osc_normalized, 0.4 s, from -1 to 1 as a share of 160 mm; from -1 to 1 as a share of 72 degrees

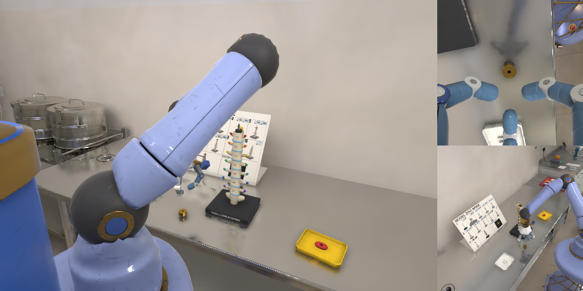R 452 -17 94, -1 0 -100, -50 86 0, 30, tips 0 -24 132, 20 11 132, -20 11 132. Base. Camera -270 -190 525, 93 8 -35, 10 -99 4

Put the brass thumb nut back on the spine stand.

[-0.004, -0.004, -0.021, 0.000, 0.000, 0.000, 0.55, 0.000, -0.006, 0.006, 0.010, 0.001, 0.007, -0.009, 0.006, 0.006, 0.000, 0.000, 0.000]
